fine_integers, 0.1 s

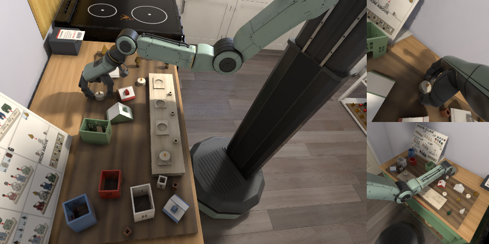R 666 -342 35, 0 0 -100, 92 -39 0, 48, tips 19 22 149, 31 90 150, 8 90 150, -13 49 79. Base. Camera 765 324 695, -41 -47 -78, -86 49 15
66572,-34208,3500,26169,17368,68,4829,1943,2239,14884,3065,8974,14992,795,8982,14988,-1349,4866,7943,0,0,0

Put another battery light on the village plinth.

66577,-34218,3586,26172,17368,67,4035,1943,2639,14884,3065,8474,14992,795,8482,14988,-1347,4865,7952,0,0,0
